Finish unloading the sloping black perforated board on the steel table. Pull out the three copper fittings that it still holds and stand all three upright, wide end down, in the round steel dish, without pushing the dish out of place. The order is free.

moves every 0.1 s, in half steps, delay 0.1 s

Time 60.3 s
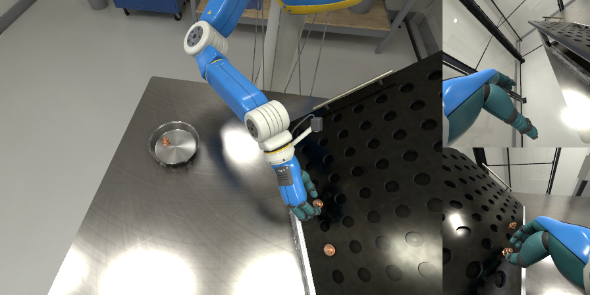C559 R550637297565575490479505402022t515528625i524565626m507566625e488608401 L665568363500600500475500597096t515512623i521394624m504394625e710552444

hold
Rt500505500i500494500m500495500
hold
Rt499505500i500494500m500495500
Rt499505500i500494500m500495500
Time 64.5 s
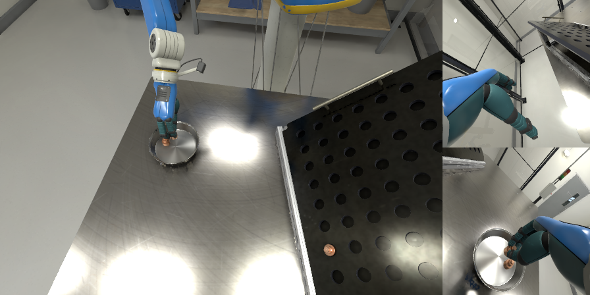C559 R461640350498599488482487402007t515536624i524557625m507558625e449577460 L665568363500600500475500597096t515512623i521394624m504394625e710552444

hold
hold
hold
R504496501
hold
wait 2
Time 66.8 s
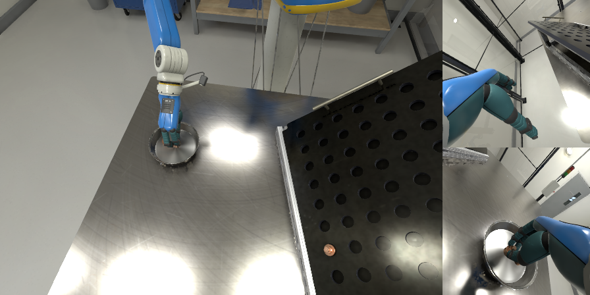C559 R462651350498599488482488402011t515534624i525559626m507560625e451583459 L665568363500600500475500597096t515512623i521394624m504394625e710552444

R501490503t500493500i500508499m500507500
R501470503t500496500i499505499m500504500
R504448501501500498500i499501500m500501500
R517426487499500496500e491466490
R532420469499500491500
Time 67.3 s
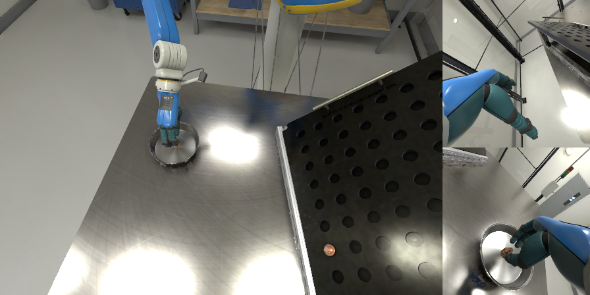C559 R462644350498599488482488402024t515528624i524566625m507566625e449578459 L665568363500600500475500597096t515512623i521394624m504394625e710552444

R556432446500500487500
R570456432502500484500
R577476422501500481500
R580486421499500478500
R579488422500500477500e522534416
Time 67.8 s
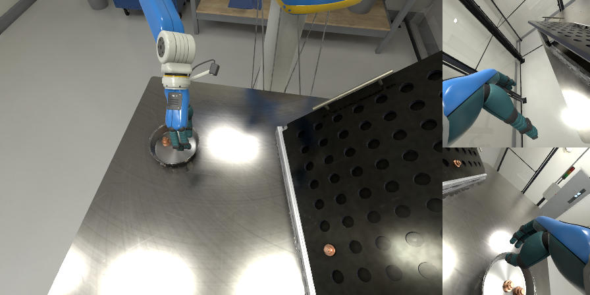C559 R478633335511599488480491402023t515528624i524565625m507566625e450577441 L665568363500600500475500597096t515512623i521394624m504394625e710552444

R579488422500500477500e530546417
R579490422499498474500e538552420
R579490422499500474500e544550420
R580490421499500474500e550548420
R582490421499500474500e555544420
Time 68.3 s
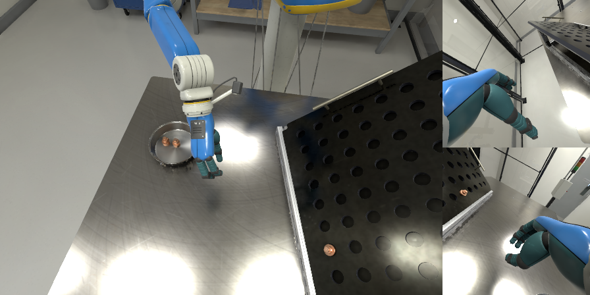C559 R498631315532594489479496402023t515528624i524565625m507566625e459588421 L665568363500600500475500597096t515512623i521394624m504394625e710552444

R581490423499500474500e560540422
R581490423499500474500e566536424
R580490421498500476500
R580492421500500477500
R579490422499500478500
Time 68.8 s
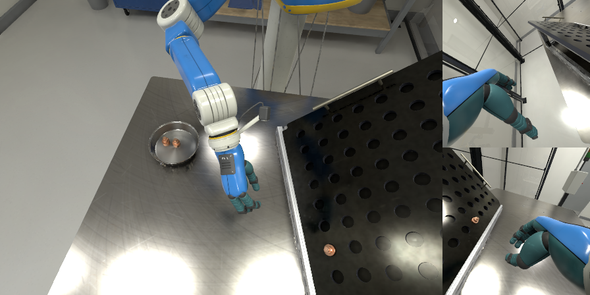C559 R519629295551585490479501402023t515528624i524565625m507566625e476596402 L665568363500600500475500597096t515512623i521394624m504394625e710552444

R581490423499500480500
R579490424500502483500
R575490429499502485500
R564492440
R547494458498500495500
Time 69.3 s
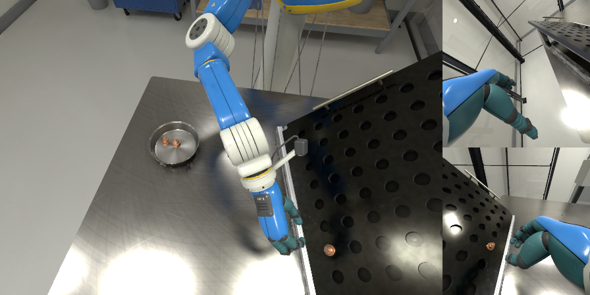C559 R538627276564576490480505402023t515528624i524565625m507566625e496594385 L665568363500600500475500597096t515512623i521394624m504394625e710552444

R525494477
hold
hold
hold
hold
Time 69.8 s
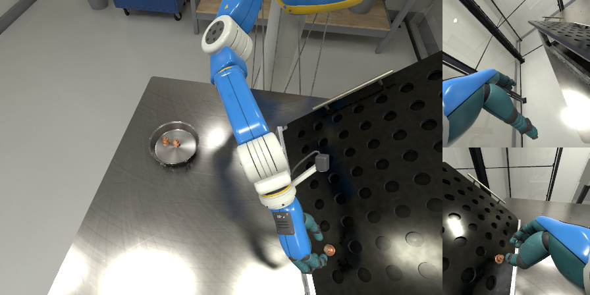C559 R543627271565575490480504402023t515528624i524565625m507566625e500593382 L665568363500600500475500597096t515512623i521394624m504394625e710552445

hold
hold
R497498503
hold
hold
R499496502
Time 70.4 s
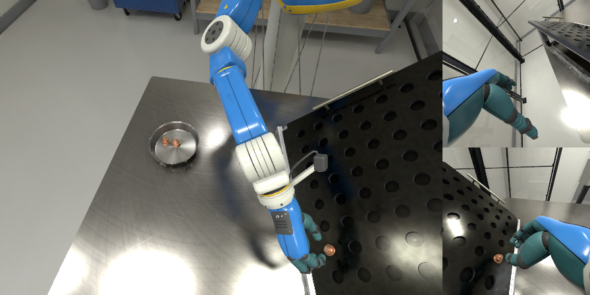C559 R543627271565575490480504402023t515528624i524565625m507566625e500593382 L665568363500600500475500597096t515512623i521394624m504394625e710552445

hold
hold
R512510502
R525524503502500501500
R537538503e536516496
R542540502
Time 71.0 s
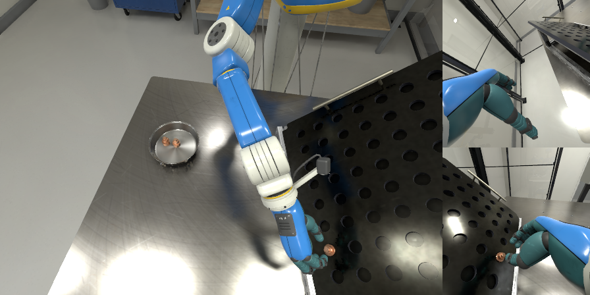C559 R546632271565575490480505402023t515528624i524565625m507566625e503594382 L665568363500600500475500597096t515512623i521394624m504394625e710552445

R539540504
R528528504
R514512503
R505502504
Rt500500501
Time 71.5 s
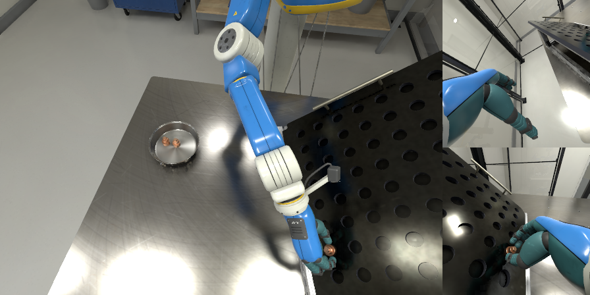C559 R552638271565575490480505402022t515528624i524565625m507566625e508596381 L665568363500600500475500597096t515512623i521394624m504394625e710552444

Rt500503501i500495500m500496500
hold
Rt500504500i500495500m500495500
Rt500505500i500494500m500495500
Rt500505500i500495500m500495500
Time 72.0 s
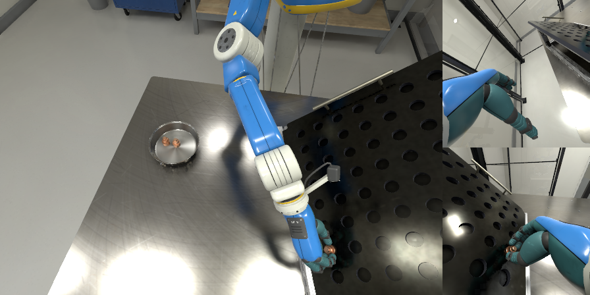C559 R552638271565575490480505402013t515532624i524560626m507561625e508596381 L665568363500600500475500597096t515512623i521394624m504394625e710552444

Ri500494500m500495500
Rt500503499i500498499m500499499
Rt501510497i499495498m499496498
Rt502518493i498493496m499493496
Rt502520493i498491497m499491496
Ri498491497m499491496
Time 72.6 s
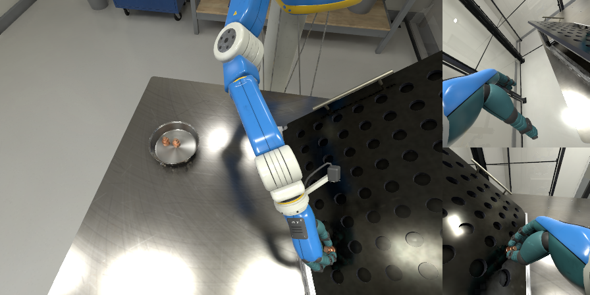C559 R552638271565575490480505402008t515535624i524556625m506559625e508597381 L665568363500600500475500597096t515512623i521394624m504394625e710552444

hold
Rm500491496
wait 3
R491488501
R478476503499502502500
R454456509499502504500
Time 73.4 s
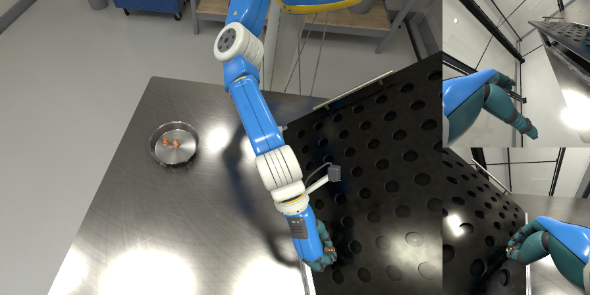C559 R551637271565575491480505402007t516535624i524556625m507558625e506596382 L665568363500600500475500597096t515512623i521394624m504394625e710552444

R434448523499500508500
R420452543500500511500t501512496i498494498m499493498
R415468565501500515500t501514495i498493497m499492497e414504550
R416484580499500519500t501516494i498492497
R420494586499500521500t501518493i498491496m500490495
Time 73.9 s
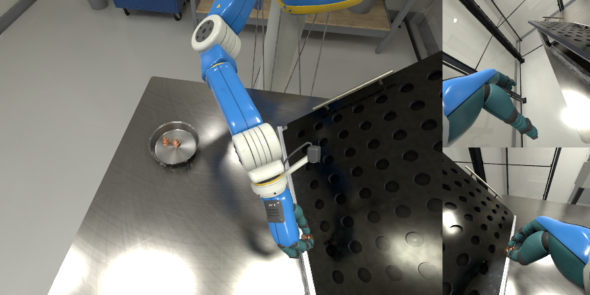C559 R534628280557581490478503402007t515535624i524556625m506558625e487596392 L665568363500600500475500597096t515512623i521394624m504394625e710552445

R424500587500498523500
R426502588500498523500e423488570
R425502590501498526500m499491496e429482572
R426504588501500526500
R424502587501500528500
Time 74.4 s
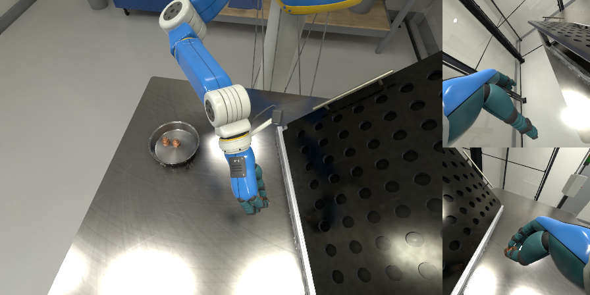C559 R514630301540591489479498402007t515535624i524555625m506558625e467592410 L665568363500600500475500597096t515512623i521394624m504394625e710552444

R426504588499500525500
R426502588499500525500
R426504588501500526500e451450576
R426502588501500526500e459452577
R426504588499498525500
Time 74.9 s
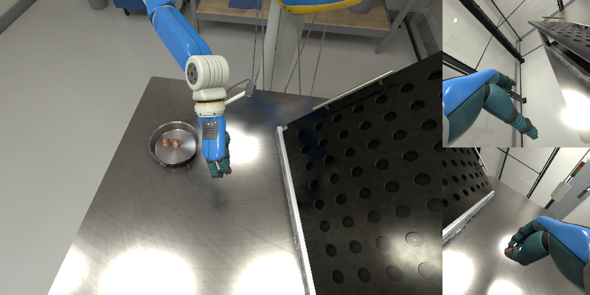C559 R495632322518598489479492402006t515536624i524555625m506558625e453580429 L665568363500600500475500597096t515512623i521394624m504394625e710552444

R426506588500498523500
R426508586501500520500
R429510583500502517500e484472579
R434514576501500515500e492492576
R451522559e497506561
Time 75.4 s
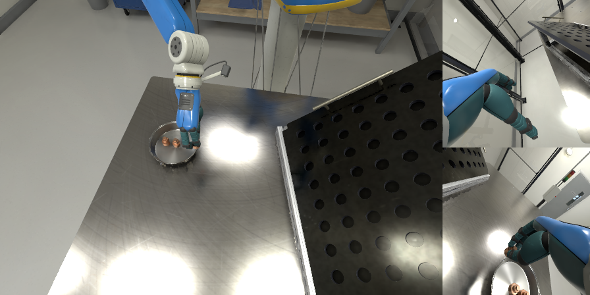C559 R476634342501599488481488402007t515536624i524555625m506558625e448571450 L665568363500600500475500597096t515512623i521394624m504394625e710552444

R466524541501500504500e501508539
R484516520
R495506509501500503500
hold
hold
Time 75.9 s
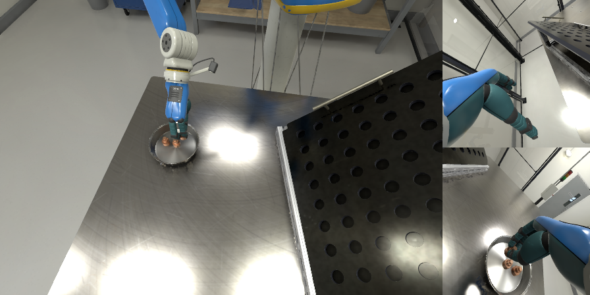C559 R469639349498599489482488402006t515536624i524555625m506558625e448572455 L665568363500600500475500597096t515512623i521394624m504394625e710552444

hold
hold
hold
R504496501
hold
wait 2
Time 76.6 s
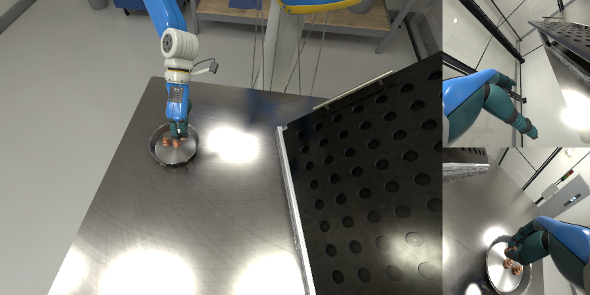C559 R470639349498599489482489402006t515536624i524555625m506558625e448572455 L665568363500600500475500597096t515512623i521394624m504394625e710552444

R499520502498500499500m500490495
R499544502
R499556502498500499500
R502548501
R501534503
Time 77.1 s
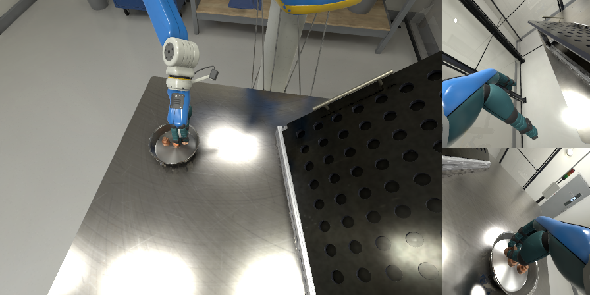C559 R469647349498599488482488402007t515535624i524555625m506558625e449579455 L665568363500600500475500597096t515512623i521394624m504394625e710552444

R501514503
R501502503
hold
hold
hold
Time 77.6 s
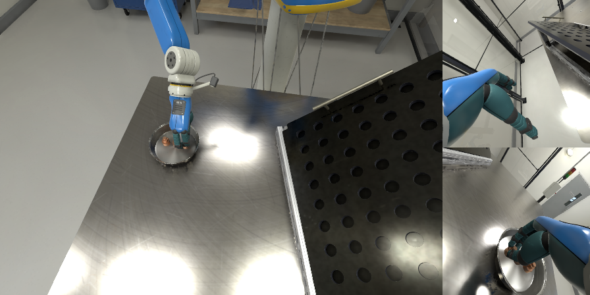C559 R470651349498599488482487402006t515536624i524555625m506558625e450580454 L665568363500600500475500597096t515512623i521394624m504394625e710552444

Rt500509498i499496499m500495498
R499498502t500499500i500500501m500499500
R499496502t500498500i500502500m500502500
Rt500496500i500504500m500504500
R501494503t500494500i501511500m500506500
R501490503t500494500i500510500m500506500
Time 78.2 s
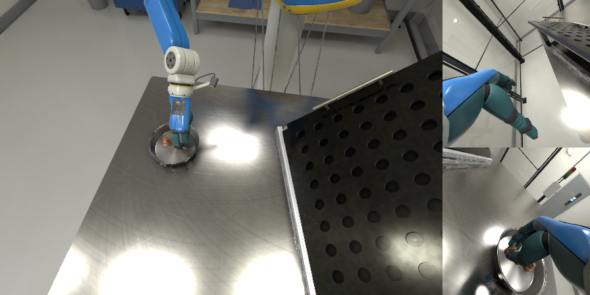C559 R469650349498599488482488402015t515531624i524560626m506563625e450580454 L665568363500600500475500597096t515512623i521394624m504394625e710552444

R501474503i500505500m500503500
R501456503t500499500
R501432504
R504414508
R505402517
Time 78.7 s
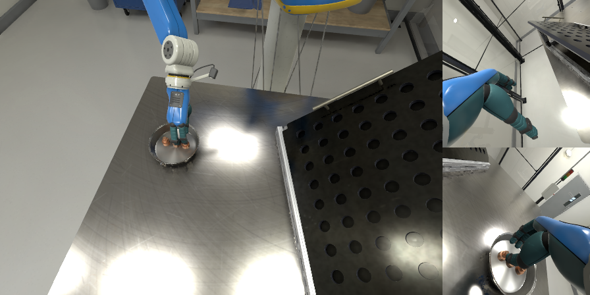C559 R469639349498599488482487402023t515528624i524565626m506566625e448572456 L665568362500600500475500597096t515512623i521394624m504394625e710552444

R506400524
R507402528e499480538
R506410530e503508539
R505428527e504518531
R503448520e503518520
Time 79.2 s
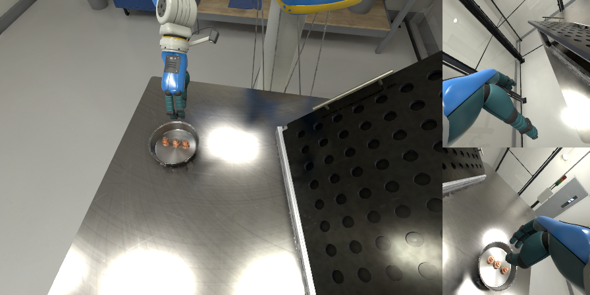C559 R471617355498599487482487402023t515528624i524565626m506566625e448568464 L665568363500600500475500597096t515512623i521394624m504394625e710552444

R502470511e502516511
Re501508503
R501496503
hold
hold
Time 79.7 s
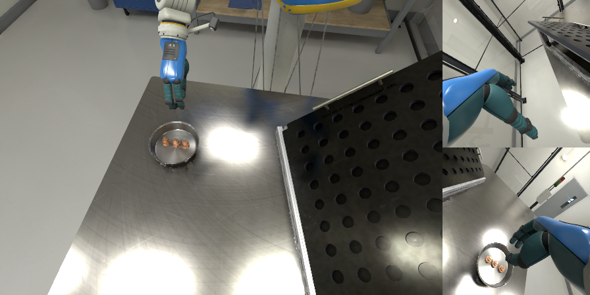C559 R471614356498599488482488402023t515528624i524565626m506566625e448570465 L665568363500600500475500597096t515512623i521394624m504394625e710552444

hold
hold
hold
hold
hold
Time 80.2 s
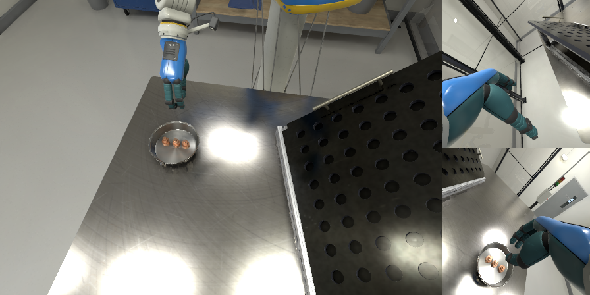C559 R471614356498599488482488402023t515528624i524565626m506566625e448570465 L665568363500600500475500597096t515512623i521394624m504394625e710552444

hold
hold
hold
hold
hold
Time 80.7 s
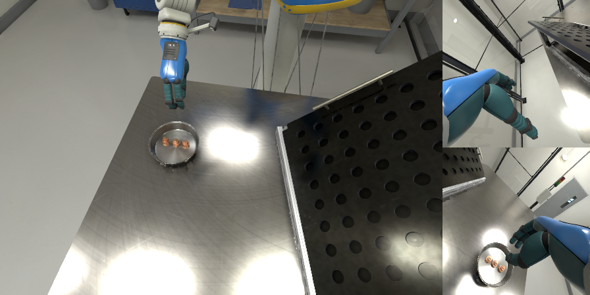C559 R471614356498599488482488402023t515528624i524565626m506566625e448570465 L665568363500600500475500597096t515512623i521394624m504394625e710552444

done
